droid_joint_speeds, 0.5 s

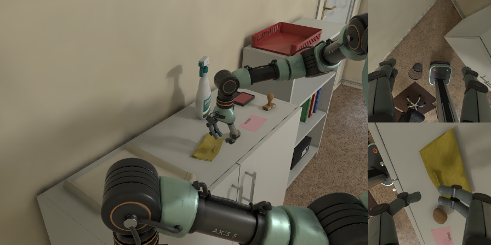R joints -12 56 99 55 -84 61, 377 -488 50, 0 0 -100, 60 -80 0, 29, tips 0 -24 129, 12 22 131, -12 22 131. L joints 57 0 58 0 -116 90, 657 237 247, 0 0 -100, 0 -100 0, 126, tips 0 75 145, 12 -74 147, -12 -74 147. Torso joints 871. Camera 624 555 778, -8 -85 -52, -99 10 0

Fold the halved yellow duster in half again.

[0.05, 0.03, -0.05, 0.05, -0.02, 0.68, 0.77, 0.000, 0.000, 0.000, 0.000, 0.000, 0.000, 0.000, 0.000, 0.000, 0.00, 0.00, 0.00, 0.00, 0.00, 0.00, 0.00, 0.000, 0.000, 0.000, 0.000, 0.000, 0.000, 0.000, 0.000, 0.000, 0.000]
